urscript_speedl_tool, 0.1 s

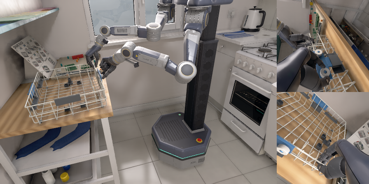R -318 396 1066, 0 100 0, -93 0 -36, 0, tips 16 40 123, 24 51 126, 7 51 125, -10 43 56, -22 42 51. L -228 398 904, -65 72 -25, 36 0 -93, 12, tips 15 -28 124, 16 -65 125, 6 -45 63, -10 -42 56, -22 -42 51. Base. Camera 1328, -3 50 87, 100 6 0

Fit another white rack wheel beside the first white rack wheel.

speedl(in_tool([0.000, 0.000, 0.000, 0.00, 0.00, 0.00]), a=5) # right
rq_move(255) # right
set_thumb([0.000, 0.000, 0.000]) # right
set_index([0.000, 0.000, 0.000]) # right
set_middle([0.000, 0.000, 0.000]) # right
set_ring([0.000, 0.000, 0.000]) # right
set_little([0.000, 0.000, 0.000]) # right
speedl(in_tool([-0.021, 0.006, -0.021, 0.00, 0.00, 0.00]), a=5) # left
rq_move(255) # left
set_thumb([0.000, 0.000, 0.000]) # left
set_index([0.000, 0.000, 0.000]) # left
set_middle([0.000, 0.000, 0.000]) # left
set_ring([0.000, 0.000, 0.000]) # left
set_little([0.000, 0.000, 0.000]) # left
set_base([0.000, 0.000, 0.00])
